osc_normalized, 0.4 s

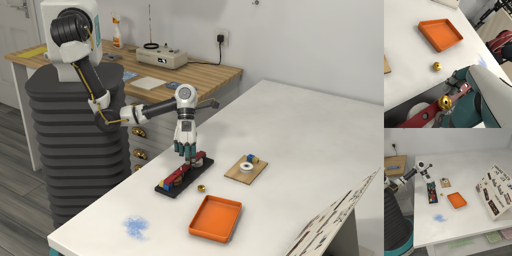R 413 -342 63, 1 0 -100, -5 -100 0, 39, tips 15 20 124, 24 73 125, 6 74 125, -10 40 66, -21 39 59. Base. Camera 364 -1542 825, 4 88 -47, 100 -4 1

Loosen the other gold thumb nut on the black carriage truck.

[-0.002, 0.001, 0.001, 0.000, 0.000, 0.000, 0.36, -0.001, 0.029, -0.003, 0.000, -0.025, 0.000, 0.000, -0.024, 0.000, 0.000, 0.000, 0.000, 0.000, 0.000, 0.000, 0.000, 0.000, 0.000]
